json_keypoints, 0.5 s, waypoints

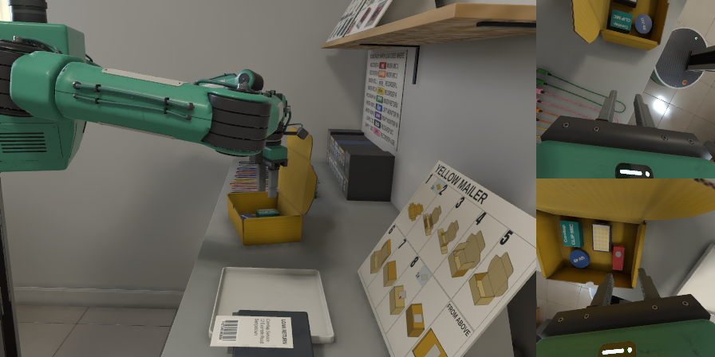R 582 -81 138, 1 5 -100, 26 -96 -4, 43. L 607 257 185, -9 -26 -96, -100 1 9, 30. Base. Camera 278 -1143 457, 27 93 -25, 96 -27 3
{"right": {"points": [580.4, -86.3, 257.6, 573.5, -50.5, 139.0, 590.1, -111.1, 136.4]}, "left": {"points": [618.1, 288.1, 300.6, 582.3, 257.3, 187.4, 632.5, 256.6, 183.0]}, "base": [0.0, 0.0, 0.000]}

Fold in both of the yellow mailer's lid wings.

{"right": {"points": [603.8, -141.8, 295.4, 583.3, -106.2, 179.3, 623.7, -144.5, 173.8]}, "left": {"points": [618.0, 287.5, 300.9, 582.3, 256.9, 187.6, 632.5, 256.1, 183.2]}, "base": [-0.1, 0.0, 0.000]}
